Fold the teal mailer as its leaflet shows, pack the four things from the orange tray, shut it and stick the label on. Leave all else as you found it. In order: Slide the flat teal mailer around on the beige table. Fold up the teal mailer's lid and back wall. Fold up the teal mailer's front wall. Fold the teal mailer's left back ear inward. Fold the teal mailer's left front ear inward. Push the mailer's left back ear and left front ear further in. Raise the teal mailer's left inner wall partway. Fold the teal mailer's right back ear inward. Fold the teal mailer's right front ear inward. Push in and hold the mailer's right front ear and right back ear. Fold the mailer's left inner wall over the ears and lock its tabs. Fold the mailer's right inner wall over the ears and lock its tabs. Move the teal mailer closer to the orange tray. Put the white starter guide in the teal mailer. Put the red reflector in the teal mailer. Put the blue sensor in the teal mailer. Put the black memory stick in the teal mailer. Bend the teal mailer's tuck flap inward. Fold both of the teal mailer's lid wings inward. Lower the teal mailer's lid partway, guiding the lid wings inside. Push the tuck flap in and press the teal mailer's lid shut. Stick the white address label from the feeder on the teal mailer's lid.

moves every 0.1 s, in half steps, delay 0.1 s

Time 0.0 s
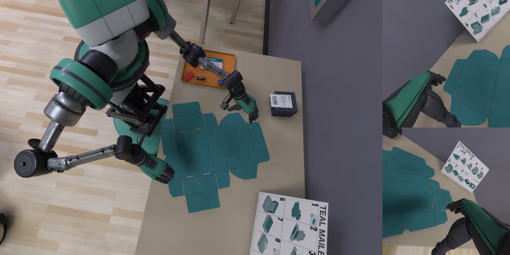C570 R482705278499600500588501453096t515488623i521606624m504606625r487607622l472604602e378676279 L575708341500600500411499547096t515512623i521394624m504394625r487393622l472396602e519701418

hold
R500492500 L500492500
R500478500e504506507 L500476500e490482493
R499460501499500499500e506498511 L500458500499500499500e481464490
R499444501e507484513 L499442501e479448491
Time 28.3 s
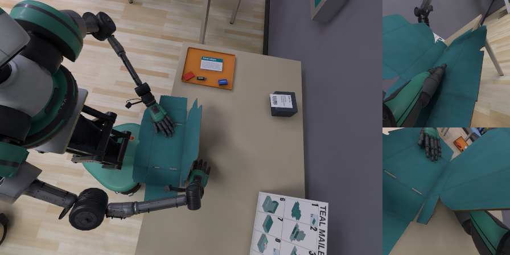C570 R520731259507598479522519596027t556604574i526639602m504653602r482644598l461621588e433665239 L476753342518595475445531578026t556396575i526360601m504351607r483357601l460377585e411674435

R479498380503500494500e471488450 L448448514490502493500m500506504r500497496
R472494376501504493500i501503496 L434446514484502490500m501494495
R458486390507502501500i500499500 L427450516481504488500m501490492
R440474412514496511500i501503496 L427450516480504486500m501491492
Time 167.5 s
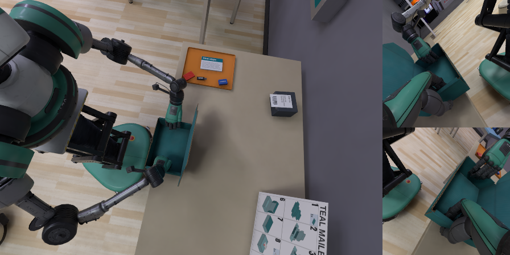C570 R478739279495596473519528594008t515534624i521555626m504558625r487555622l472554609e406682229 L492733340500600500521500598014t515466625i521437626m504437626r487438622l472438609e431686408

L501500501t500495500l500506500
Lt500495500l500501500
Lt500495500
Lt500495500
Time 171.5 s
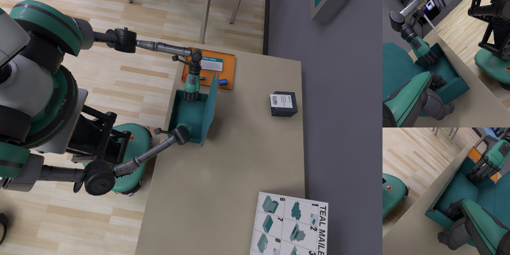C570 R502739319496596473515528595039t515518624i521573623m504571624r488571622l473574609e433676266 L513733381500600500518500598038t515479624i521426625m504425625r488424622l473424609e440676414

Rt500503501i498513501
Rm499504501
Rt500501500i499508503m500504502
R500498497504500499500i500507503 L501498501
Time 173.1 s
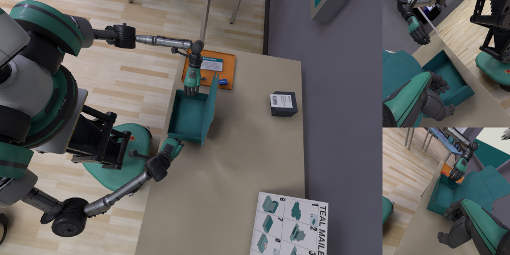C570 R488707290501600500543499590038t515520625i521573625m504573625r488574622l472576609e409681230 L513718381500600500518500598037t515479624i521427625m504427625r488426622l473424609e440673418

R444480388500534503500 L499456507
R444480388500534503500 L499458513
R444480388499534501500 L498462520500498500500
R444480385499534501500 L499464527
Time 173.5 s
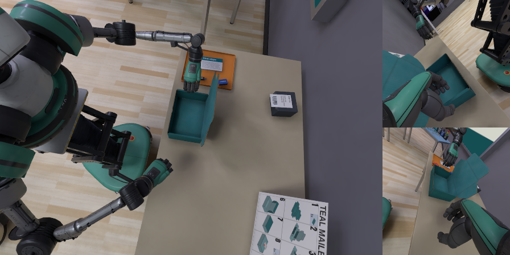C570 R477703268501600500563499577038t515520625i521573625m504573625r488574622l472576609e390676216 L512709384500600500517500598037t515479624i521427625m504427625r488426622l473424609e440671421

R444480388499532501500 L499468530500498500500
R444482388500532503500e399444461 L502468532500498500500
R445482389500532503500e401458479 L501470534499496501500
R445480386500534503500e407480502 L499470533
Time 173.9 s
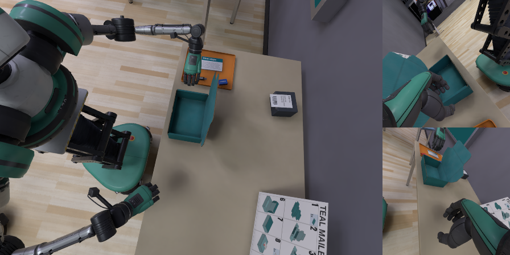C570 R466699246501600501579499561038t515520625i521573625m504573625r488574622l472576609e369665208 L513703390500600500516500599037t515479624i521427625m504427625r488426622l473424609e440668424

R445480386499534501500e417504520 L499472533500498500500
R445480386499534501500 L501472531500498500500
R445482386499532501500 L501474528
R444480385499534501500 L500474525500498500500
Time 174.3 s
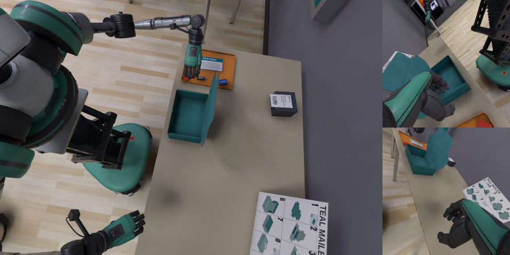C570 R455694224501600501591499542038t515520625i521573625m504573625r488574622l472576609e353668213 L512697396500600499514501599037t515479624i521427625m504427625r488426622l473424609e439666426

R444482385500534503500 L500478523500498500500
R445482386500534503500 L499482521
R447482391500532503500 L499484518500498500500
R453484405499528501500 L500486514
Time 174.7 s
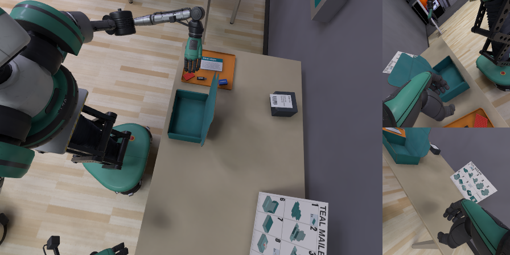C570 R443690199501600501598499518038t515520625i521573625m504573625r488574622l472576609e347671219 L512693401500600499513501599037t515479624i521427625m504427625r488426622l473424609e439664428

R463488426499522501500 L500488511e500486508
R475492451499514501500 L500492508e500486508
L500496506
R496500493
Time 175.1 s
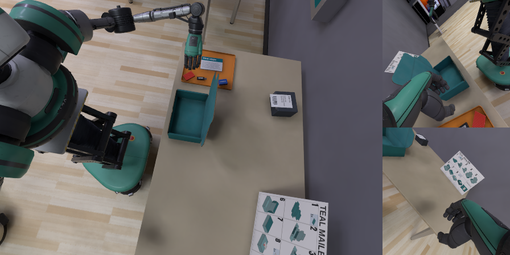C570 R439688191501600500600499510038t515520625i521573625m504573625r488574622l472576609e345671220 L512692402500600499512501599037t515479624i521427625m504427625r488426622l473424609e439662429

hold
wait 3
R499498501
hold
hold
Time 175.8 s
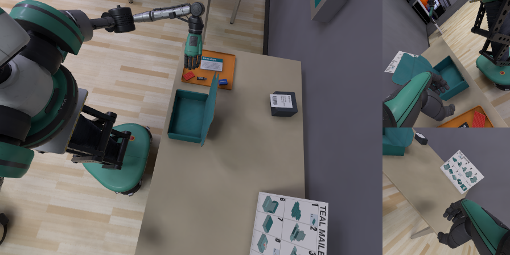C570 R439688191500600500600500510038t515520625i521573625m504573625r488574622l472576609e345671220 L512692402500600499512501599037t515479624i521427625m504427625r488426622l473424609e439662429

hold
B502503500
B507511500
B516522500
L504504507 B524534500
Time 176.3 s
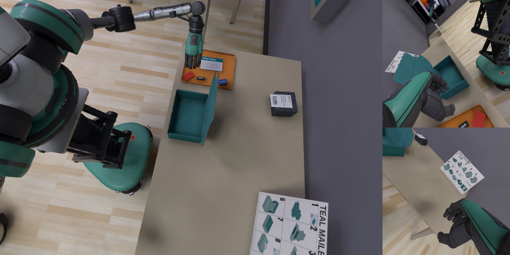C570 R441689193501600500600499510038t515520625i521573625m504573625r488574622l472576609e349671223 L515691405501600499513500599037t515479624i521427625m504427625r488426622l473424609e442662433

B531543500
B534550500
B537553500
B536553500
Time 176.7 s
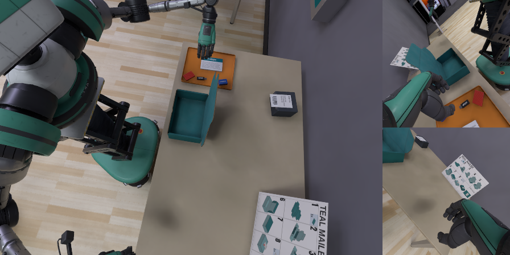C570 R459688211500600500600500510038t515520625i521573625m504573625r488574622l472576609e365671240 L532692422500600499512501599037t515479624i521427625m504427625r488426622l473424609e459662449

B535549500
B530542500
B523533500
B515522500
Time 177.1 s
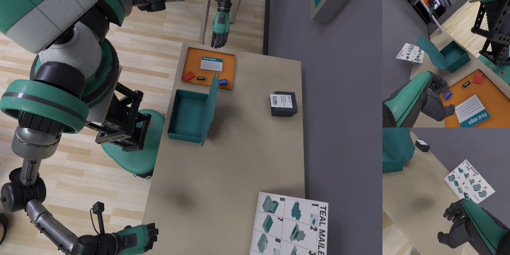C570 R474688226500600500600500510038t515520625i521573625m504573625r488574622l472576609e380671255 L548692438500600499512501599037t515479624i521427625m504427625r488426622l473424609e474662464

hold
hold
hold
hold
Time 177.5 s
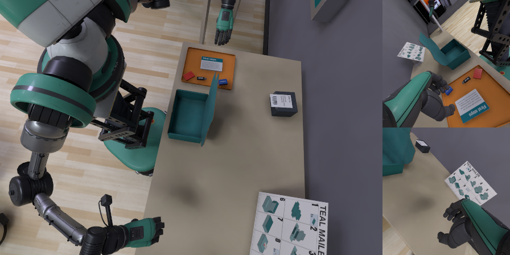C570 R475688227500600500600500510038t515520625i521573625m504573625r488574622l472576609e382671257 L549691439500600499513501599037t515479624i521427625m504427625r488426622l473424609e476662466

hold
hold
hold
hold
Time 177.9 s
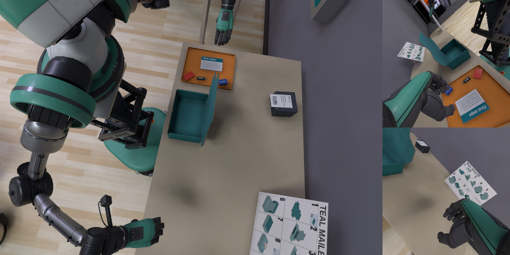C570 R476688228500600500600500510038t515520625i521573625m504573625r488574622l472576609e382671257 L549692440500600499512501599037t515479624i521427625m504427625r488426622l473424609e476662466

hold
R499506499e506512503 L500506500
R501520501e513534507 L501522501e501526496
R501538501e519558512 L501540501e504548493
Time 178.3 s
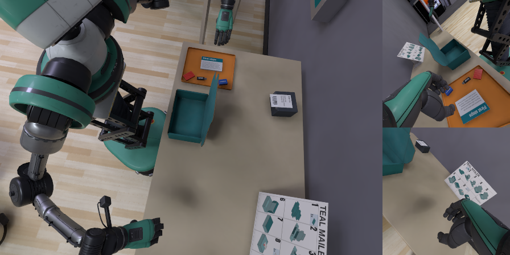C570 R475690227500600500600500510038t515520625i521573625m504573625r488574622l472576609e383673257 L549693439500600499512501599037t515479624i521427625m504427625r488426622l473424609e476663466

R501552501e520568514 L501554499e504560493
R501556499e517568514 L501556499501500501500e503560497
R500552500e514562511 L499552499e503558500
R499542499e513558507 L499542501e503556500
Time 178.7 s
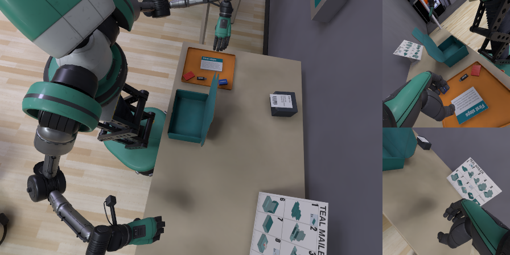C570 R476701227500600500600500510038t515520625i521573625m504573625r488574622l472576609e386687260 L549704439499600499512501599037t515479624i521427625m504427625r488426622l473424609e476675465

R499536501e516558507 L499536501e503554503
R500528500e518554501 L500526500499500499500e504550504
R500512500e516536501 L500510500e503530503
hold
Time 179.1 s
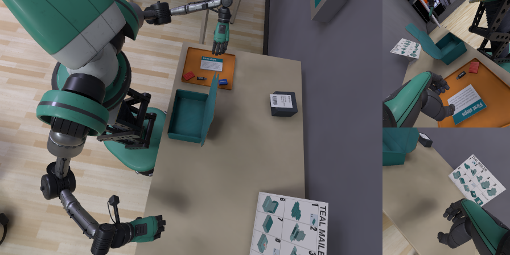C570 R476706227500600500600500510038t515520625i521573625m504573625r488574622l472576609e389698261 L549710439500600499513501599037t515479624i521427625m504427625r488426622l473424609e477685465

hold
hold
hold
hold
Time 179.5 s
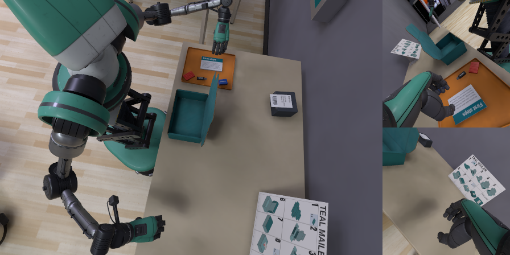C570 R475706228501600500600499510038t515520625i521573625m504573625r488574622l472576609e389697261 L549709439500600499513501599037t515479624i521427625m504427625r488426622l473424609e477684465

Lt500501500i500499500m500499500
Lt499508502i500491502m500494501r500506498l500501500
Lt499519502i501482502m500484502r500520487l502515496
Lt500528500i502473500m501474501r501531467l506533481
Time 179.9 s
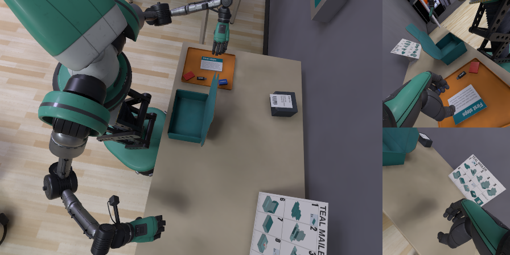C570 R475706227500600500600500510038t515520625i521573625m504573625r488574622l472576609e389697261 L549710439500600499513501599053t515487626i522418627m504421626r488434618l473428609e477684465

Lt500525497i502477497m502473499r502527453l506534463
Lr502513460l504521458
Lt500506498r501502477l500505472
Ll500500486
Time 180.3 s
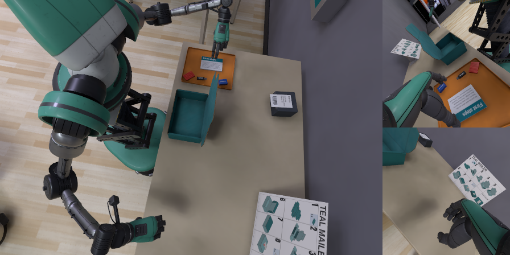C570 R475706227500600500600500510038t515520625i521573625m504573625r488574622l472576609e389697261 L549710439500600499513501599096t515511623i523395625m506395626r490460569l479462565e477684465

Li500499500r500500498
Lr500500499l500499497
Ll501499499
L500508500
L500530497e492500506
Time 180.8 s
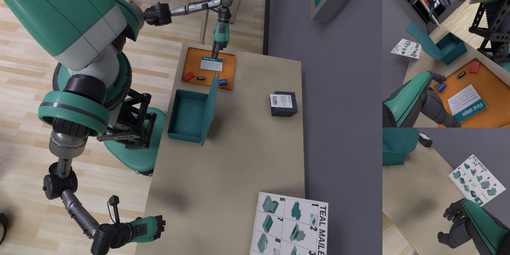C570 R475706227500600500600500510038t515520625i521573625m504573625r488574622l472576609e389697261 L549710439500600499513501599096t515512623i523395625m506394625r490460566l479461560e477685465

L500554494e489500509
L501570493
L503572494500498500500
L501566496
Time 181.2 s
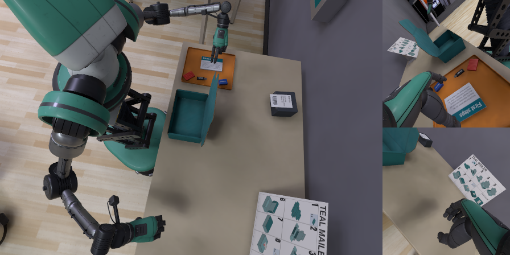C570 R475706228500600500600500510038t515520625i521573625m504573625r488574622l472576609e389697261 L549722438500600499512501599096t515512623i523395625m506394625r490460566l479461560e475686465

L501548499
L500524500
hold
hold
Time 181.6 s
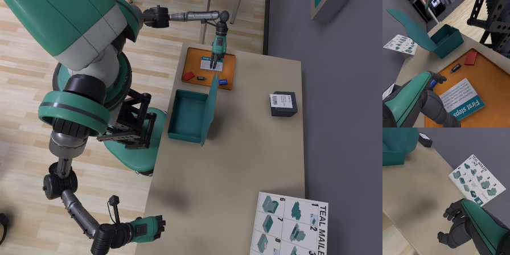C570 R475706228500600500600500510038t515520625i521573625m504573625r488574622l472576609e389697261 L549729438500600499512501599096t515512623i523395625m506394625r490460566l479461560e474688464

hold
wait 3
L501500501
hold
hold
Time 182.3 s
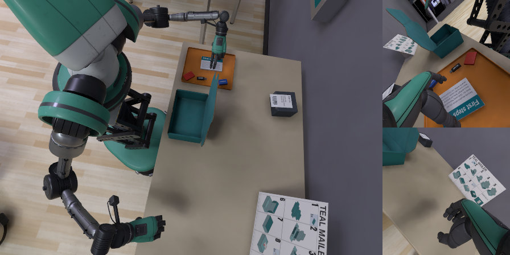C570 R475706227500600500600500510038t515520625i521573625m504573625r488574622l472576609e389697261 L550729438500600499512501599096t515512623i523395625m506394625r490460566l479461560e474688464

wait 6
L499518501
L499536501
L499546501
L501540499
